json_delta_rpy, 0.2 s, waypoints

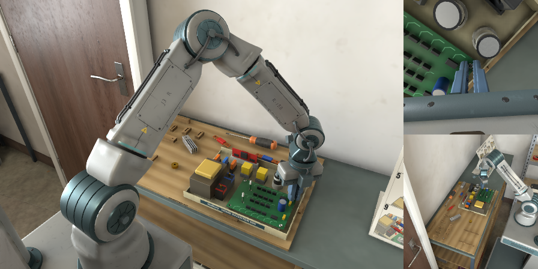R 498 -253 41, 0 0 -100, 72 -69 0, 7. Base. Camera -157 -391 702, 67 47 -57, 56 -83 -2

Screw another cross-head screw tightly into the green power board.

{"arm": {"position": {"x": 1.2, "y": 1.6, "z": -0.1}, "rotation": {"roll": 0.1, "pitch": 0.5, "yaw": -30.0}, "grip": 0.00}, "base": {"forward": 0.1, "left": 0.0, "turn_left": 0.0}}
